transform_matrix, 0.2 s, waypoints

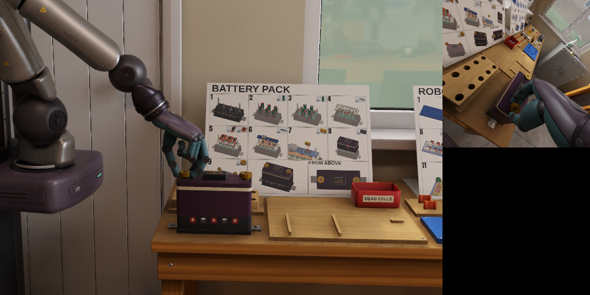R 386 -4 117, 0 0 -100, 97 24 0, 17, tips 14 30 124, 24 60 125, 6 63 125, -11 42 56, -22 42 51. Base. Camera 734 -1326 475, -20 96 -22, 98 20 1
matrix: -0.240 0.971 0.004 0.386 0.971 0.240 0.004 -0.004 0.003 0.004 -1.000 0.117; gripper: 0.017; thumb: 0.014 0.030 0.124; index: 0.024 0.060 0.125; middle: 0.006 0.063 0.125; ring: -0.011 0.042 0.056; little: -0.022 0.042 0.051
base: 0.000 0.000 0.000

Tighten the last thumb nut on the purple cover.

matrix: -0.238 0.971 -0.003 0.386 0.971 0.238 -0.002 -0.004 -0.002 -0.003 -1.000 0.116; gripper: 0.038; thumb: 0.014 0.020 0.124; index: 0.023 0.074 0.125; middle: 0.005 0.075 0.125; ring: -0.010 0.040 0.058; little: -0.022 0.041 0.053
